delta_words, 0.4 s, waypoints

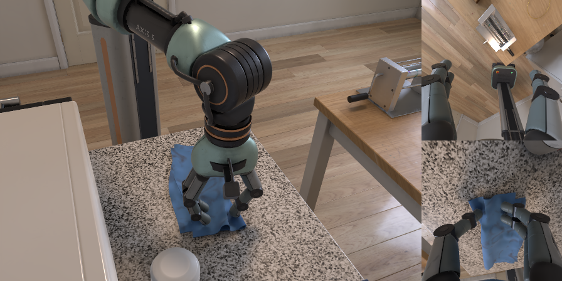R 23 448 388, -2 100 0, -99 -2 -13, 30, tips 0 -24 145, 12 23 146, -12 23 146. L 541 183 1029, 0 100 0, -41 0 -91, 126, tips 0 75 145, 12 -74 147, -12 -74 147. Camera 474, 1 63 78, 100 -2 0

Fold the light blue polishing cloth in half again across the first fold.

R left 1 down 12 away 1 tipaway 0 open 5t500498500i500503500m500503500 L right 0
